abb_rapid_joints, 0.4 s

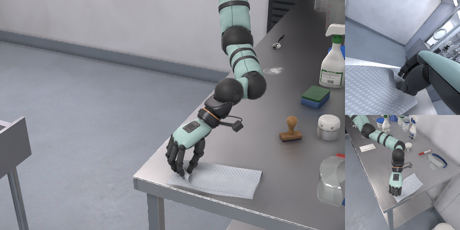R joints -31 33 60 65 -44 -4, 612 139 22, 15 -10 -98, 84 -51 18, 13, tips 15 33 124, 22 61 125, 5 61 125, -12 61 122, -31 62 109. Torso joints 380. Base. Camera 1666 658 861, -77 -40 -50, -45 89 -2
MoveAbsJ [-31.0,32.8,60.0,65.2,-44.0,-3.9], vmax, fine, tool0;
g_MoveTo 13.1;
Set_thumb [14.9,32.7,124.4];
Set_index [21.7,60.8,125.5];
Set_middle [5.0,60.7,125.0];
Set_ring [-12.0,61.2,121.5];
Set_little [-31.2,62.1,109.5];
Set_torso [379.9];
Set_base [0.0,0.0,0.0];

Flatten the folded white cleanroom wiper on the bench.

MoveAbsJ [-31.0,33.1,60.8,66.2,-44.5,-5.3], vmax, fine, tool0;
g_MoveTo 20.3;
Set_thumb [14.9,27.3,124.1];
Set_index [21.7,65.7,125.5];
Set_middle [5.0,65.4,125.0];
Set_ring [-12.1,66.0,121.6];
Set_little [-32.4,67.0,109.5];
